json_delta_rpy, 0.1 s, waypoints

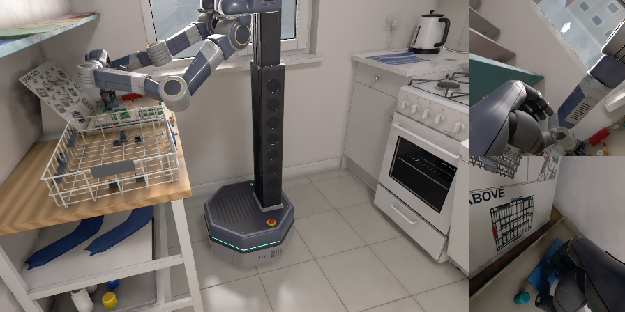R 655 -316 826, 1 0 -100, 29 -96 0, 2, tips 17 31 106, 19 51 107, 6 44 74, -10 40 66, -21 39 60. L 555 -28 1087, -5 -82 -57, 3 57 -82, 21, tips 15 -29 124, 21 -65 125, 4 -65 125, -12 -65 121, -28 -67 109. Base. Camera 340 1257 1328, -19 -85 -50, -97 25 -6

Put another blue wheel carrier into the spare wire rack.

{"right": {"position": {"x": -0.3, "y": 0.7, "z": -2.1}, "rotation": {"roll": 0.1, "pitch": 0.2, "yaw": -0.5}, "grip": 0.00, "thumb": {"thumb_x": 0.5, "thumb_y": 6.7, "thumb_z": -2.6}, "index": {"index_x": 0.5, "index_y": -2.0, "index_z": -2.6}, "middle": {"middle_x": 0.0, "middle_y": 0.0, "middle_z": -2.0}, "ring": {"ring_x": 0.0, "ring_y": 0.0, "ring_z": -1.5}, "little": {"little_x": 0.0, "little_y": 0.0, "little_z": -2.0}}, "left": {"position": {"x": -0.3, "y": -0.8, "z": 0.0}, "rotation": {"roll": 0.3, "pitch": 0.3, "yaw": 0.3}, "grip": 0.21, "thumb": {"thumb_x": 0.1, "thumb_y": 0.2, "thumb_z": 0.0}, "index": {"index_x": 0.0, "index_y": 0.7, "index_z": 0.2}, "middle": {"middle_x": -0.2, "middle_y": -0.4, "middle_z": 0.6}, "ring": {"ring_x": 0.0, "ring_y": -1.2, "ring_z": 0.1}, "little": {"little_x": 0.2, "little_y": -0.6, "little_z": 0.0}}, "base": {"forward": -0.2, "left": 0.1, "turn_left": 0.0}}
